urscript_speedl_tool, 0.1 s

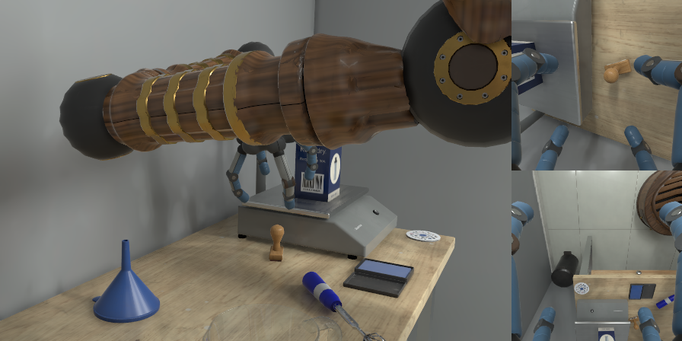R 754 -7 1073, 0 100 0, -96 0 -29, 195, tips 0 -110 179, 109 0 179, 0 109 179, -109 0 179. L 51 248 1145, 19 91 36, 33 29 -90, 130, tips 0 75 179, 76 0 178, 0 -75 179, -75 0 179. Camera 422, 0 19 98, 100 -2 0

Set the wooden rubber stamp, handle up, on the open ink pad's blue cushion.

speedl(in_tool([0.000, 0.000, 0.000, 0.00, 0.00, 0.00]), a=5) # right
rq_move(0) # right
set_thumb([0.000, 0.000, 0.000]) # right
set_index([0.000, 0.000, 0.000]) # right
set_middle([0.000, 0.000, 0.000]) # right
set_ring([0.000, 0.000, 0.000]) # right
speedl(in_tool([-0.040, 0.027, 0.099, 0.00, 0.00, 0.00]), a=5) # left
rq_move(85) # left
set_thumb([0.000, 0.000, 0.000]) # left
set_index([0.000, 0.000, 0.000]) # left
set_middle([0.000, 0.000, 0.000]) # left
set_ring([0.000, 0.000, 0.000]) # left
